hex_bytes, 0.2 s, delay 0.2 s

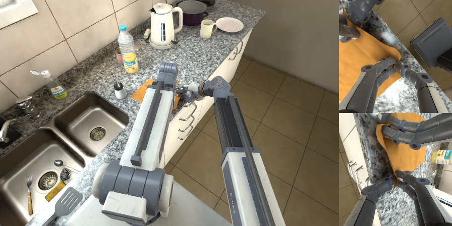R 63 708 604, -57 71 42, -56 -71 43, 0, tips 0 -5 147, 12 6 148, -12 6 147. L -2 716 527, 0 100 3, 14 2 -99, 0, tips 0 9 146, 12 -6 148, -12 -4 147. Camera 1634, 0 82 57, 100 0 0

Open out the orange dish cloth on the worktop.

800800800800800800FFF8008008008008008008008008008008008008008008009EA8008548038007CA8048007B8804
